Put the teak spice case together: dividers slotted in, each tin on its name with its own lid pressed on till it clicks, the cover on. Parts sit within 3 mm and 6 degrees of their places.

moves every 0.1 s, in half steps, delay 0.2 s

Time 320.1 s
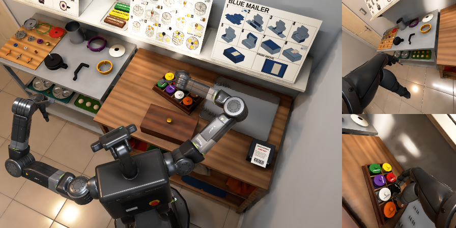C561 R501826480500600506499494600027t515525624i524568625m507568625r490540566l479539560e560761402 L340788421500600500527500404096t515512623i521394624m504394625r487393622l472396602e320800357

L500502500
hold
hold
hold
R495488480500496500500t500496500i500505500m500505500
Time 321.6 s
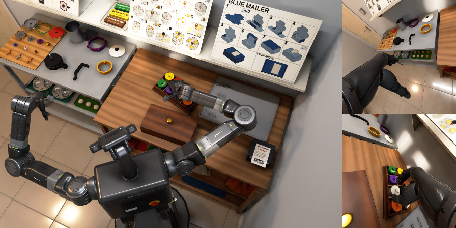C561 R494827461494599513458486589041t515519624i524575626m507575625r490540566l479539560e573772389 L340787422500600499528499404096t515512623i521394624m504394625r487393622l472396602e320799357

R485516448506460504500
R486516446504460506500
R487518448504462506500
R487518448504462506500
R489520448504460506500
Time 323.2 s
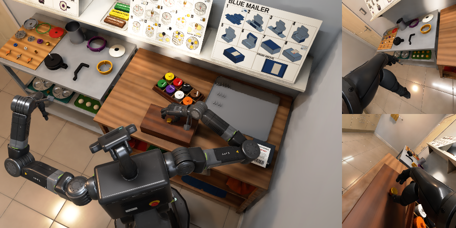C561 R487838432474596510411472536041t515519624i524575626m507575625r490540566l479539560e579815372 L340787422500600499528499404096t515512623i521394624m504394625r487393622l472396602e320799356

R500532498
R500528498
R500516498
R500506498
hold
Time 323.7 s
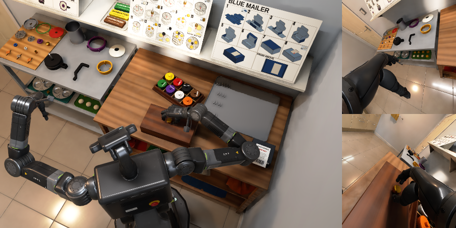C561 R487844432474596510411472536041t515519624i524575626m507575625r490540566l479539560e579818370 L340787422500600499528499404096t515512623i521394624m504394625r487393622l472396602e320799356

R500498500
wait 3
R500498500
hold
hold
Rt500506500i500494500m500495500
Rt500512500i500488500m500489500
Rt500513500i500488500m500489500
Rt500502500i500499500m500498500
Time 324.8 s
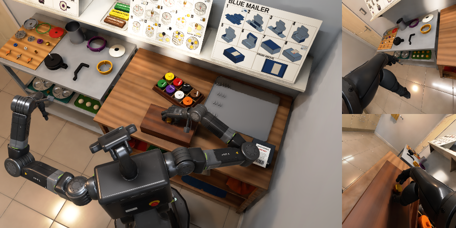C561 R487845432474596510411472536039t515520624i524574626m507574625r490540566l479539560e579818370 L340787422500600499528499404096t515512623i521394624m504394625r487393622l472396602e320799356

R498498500t501509497i499497498m499497498r500500499l500500499
Rt502523491i498490496m499491495r500500497l500500497
Rt504535485i498483494m499484493
R500496500t503529488i498486496m499487495r500500497l501500497
Rt502522493i499489497m500489497r500500497l501501497 L498498498
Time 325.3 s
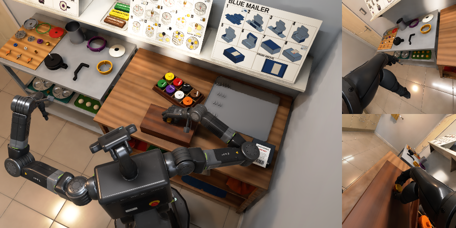C561 R487845432474596510411472536021t516530624i523565625m506566624r490540564l479539558e579818370 L340787422500600499528499404096t515512623i521394624m504394625r487393622l472396602e320799356

hold
Rt502522492m500489496r500500497l500500498
Rr500500497l500500498
hold
hold
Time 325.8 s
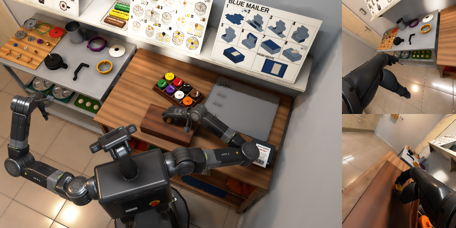C561 R487845432474596510411472536020t516530624i524564625m506565625r491540559l479540554e579818370 L340787422500600499528499404096t515512623i521394624m504394625r487393622l472396602e320799356

Rt501523492r499501498l500501498
hold
R500494498
Rr500502499l500501499
hold
R500496498
hold
R500494498500498502500
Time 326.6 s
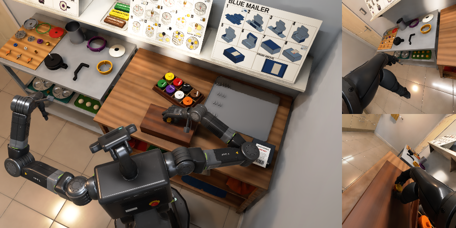C561 R487845432474596510411472536020t515530624i524564625m506566625r490542556l478541551e579818370 L340787422500600499528499404096t515512623i521394624m504394625r487393622l472396602e320799356

R502486498504498508500
R504474500508500514500
R504454506506502514500
R503438518502504506500t502523491i498489496m500489495
R507426544500508502500t502526490i498487496m500487495
R510426570502514502500t503529488i497486495m500485494e511424552
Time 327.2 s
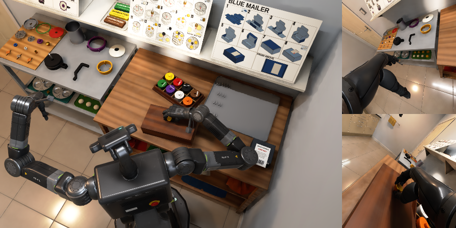C561 R487839433466593513414464535017t515532623i524563625m506565625r490542556l478542551e578822368 L340787422500600499528499404096t515512623i521394624m504394625r487393622l472396602e320799356

R515436590502516502500t503530486i497485494m499485493e511402552
R515450598502516502500t504532486i497483494m499482493
R519460603502518502500 L500498498
R523466603502518502500e485342542
R525474607502518502500e471370545
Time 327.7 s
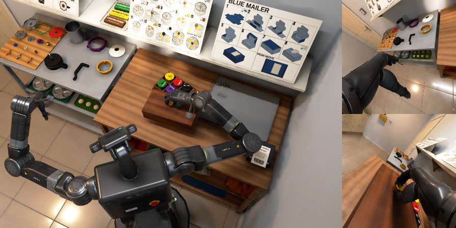C561 R490824452467593517419462544016t514532623i523562625m506564625r490542556l478542551e580795381 L340787422500600499528499404096t515512623i521394624m504394625r487393622l472396602e320799356

R521482609504518502500t504529489i498486495m500485493
R523490607504518502500t503526490i498487495m500486493
R527496603504518502500t503525491i498488496m499487494
R529506591502516502500t503523491i498489496m499488494
R526514573502512500500t503523492m499489495
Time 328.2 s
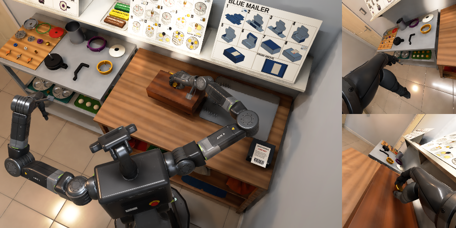C561 R496821479468592523427460556016t514531624i524561625m507564625r490542556l478542551e572774393 L340787422500600499528499404096t515512623i521394624m504394625r487393622l472396602e320799356

R517524540t503522492i498490496e489522526
R508530512t502523492i498489496e498526514
R502522496
R500504496t503525491m500488495
hold
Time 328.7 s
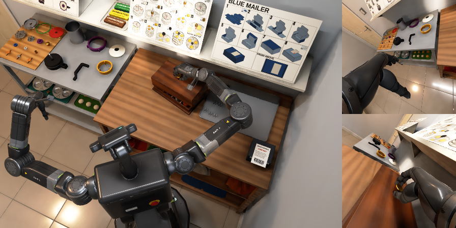C561 R501827492470592526431460560017t515531624i523561625m506564625r490542556l478542551e569778399 L340787422500600499528499404096t515512623i521394624m504394625r487393622l472396602e320799356

hold
hold
hold
hold
R498496496
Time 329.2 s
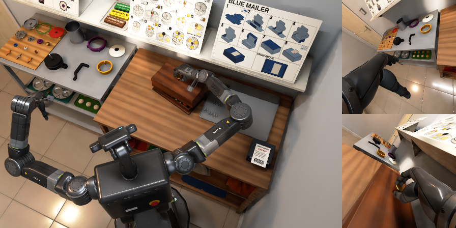C561 R501827492470592526431460560017t515531624i523561625m507564625r490542556l478542551e569778399 L340787422500600499528499404096t515512623i521394624m504394625r487393622l472396602e320799356

hold
hold
hold
R498494496502502500500
R498494496504504502500
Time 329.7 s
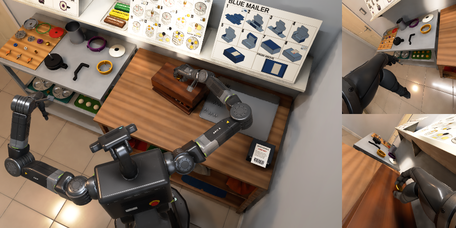C561 R501828492470592526431460560017t515531624i523561625m507564625r490542556l478542551e569778399 L340787422500600499528499404096t515512623i521394624m504394625r487393622l472396602e320799356

R498494496504504502500
R498496496504504502500
R496496498504504502500
R496496498504504502500
R498494498504504502500
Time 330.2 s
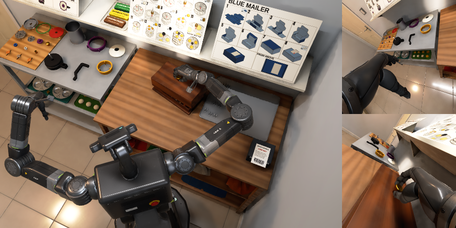C561 R500828492469591529433458561017t515531624i523561625m507564625r490542556l478542551e570778398 L340787422500600499528499404096t515512623i521394624m504394625r487393622l472396602e320799356

R498494496504504500500
R496494496504502500500
R494496496504502500500
R496502496504502500500
R496504496504502500500
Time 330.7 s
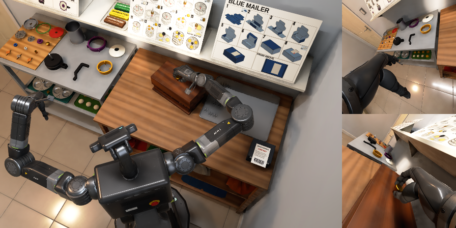C561 R499828492469589533435455561017t515531624i523561625m507564625r490542556l478542551e570778398 L340787422500600499528499404096t515512623i521394624m504394625r487393622l472396602e320799356

R498504496
hold
hold
Rt503524491m499488494
hold
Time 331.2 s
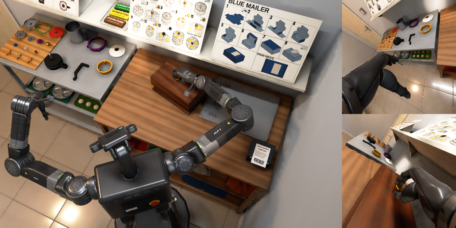C561 R499829492469588535436453561017t515531624i523561625m507564625r490542556l478542551e570779398 L340787422500600499528499404096t515512623i521394624m504394625r487393622l472396602e320799356

R496496496502500498500
R494498494504500496500
R492504494506500494500t502525491i498488496m499487494
R492512494
R494512496
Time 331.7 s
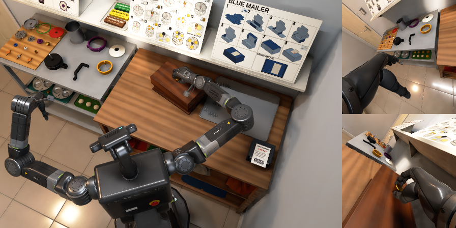C561 R498830491471588537435453560017t516531624i523561625m506564625r490542556l478542551e570778398 L340787422500600499528499404096t515512623i521394624m504394625r487393622l472396602e320799356

R498504496500500498500
hold
hold
hold
R498500498500498500500
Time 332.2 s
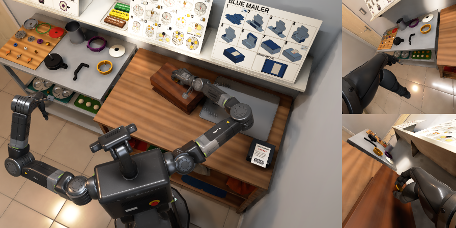C561 R498832491472588538435454560016t515531624i523561625m505563625r490542556l478542551e570778398 L340787422500600499528499404096t515512623i521394624m504394625r487393622l472396602e320799356

R498504498500494498500
R498508498
R500506496
R504502498
R510498498
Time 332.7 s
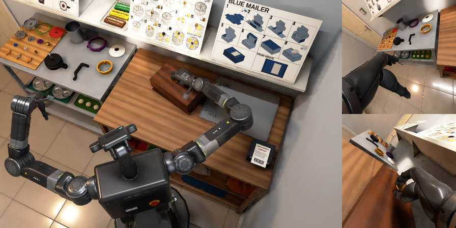C561 R497834491472589537433455558016t515531624i523561625m505563625r490542556l478542551e570780399 L340787422500600499528499404096t515512623i521394624m504394625r487393622l472396602e320799356

R512498498
R512496498
R508498500500500504500
R506502500498500506500
R506506500496500508500t501524491m500488494
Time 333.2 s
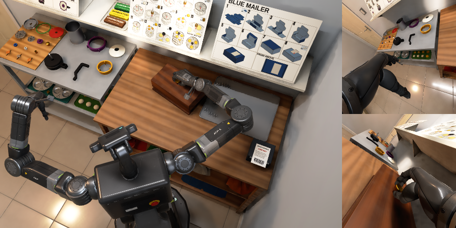C561 R500835491472589537433454558016t515531624i523561625m505563625r490542556l478542551e571783398 L340787422500600499528499404096t515512623i521394624m504394625r487393622l472396602e320799356

R504504502496500508500
R500506500
R496506498498500502500
hold
hold
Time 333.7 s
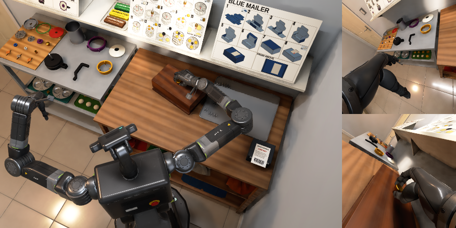C561 R500838492467588534435453560016t515531624i523561625m506563625r490542556l478542551e571786398 L340787422500600499528499404096t515512623i521394624m504394625r487393622l472396602e320799356

hold
R498504496
R498514498
R498520498
R500516498
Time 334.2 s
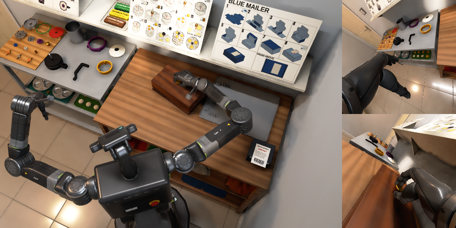C561 R500839492467588534435453560016t515531624i523561625m506563625r490542556l478542551e571787399 L340787422500600499528499404096t515512623i521394624m504394625r487393622l472396602e320799356

R500508496
hold
hold
hold
R500494498
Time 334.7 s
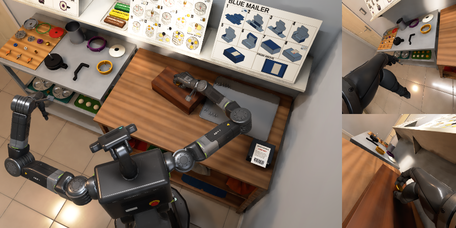C561 R500843492467588534435453560016t515531624i523561625m506564625r490542556l478542551e571789399 L340787422500600499528499404096t515512623i521394624m504394625r487393622l472396602e320799356

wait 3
R500498498t501515496i499493498m500492497
Rt500503500i500499500m500499500
Rt500499500i500501500m500501500
Rt500499500i500501500m500501500
Rt500498499i500502499m500502499
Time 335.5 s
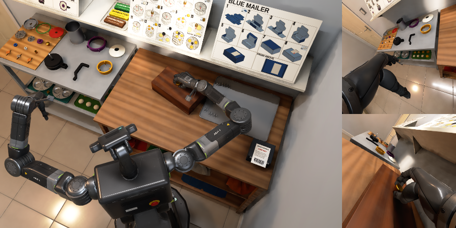C561 R500842492467588534435453560018t515530624i524562625m506565625r490542556l478542551e571789399 L340787422500600499528499404096t515512623i521394624m504394625r487393622l472396602e320799356

Ri500502500m500502500
Rt500492500i500509500m500508500r500499502l500499502
Rt500488500i500511500m500509500r500499504l500499503
Rt500487500i500509500m501506500r500497505l501498506
Rt500488500r500499506l500500504
Rt500489501l500500502
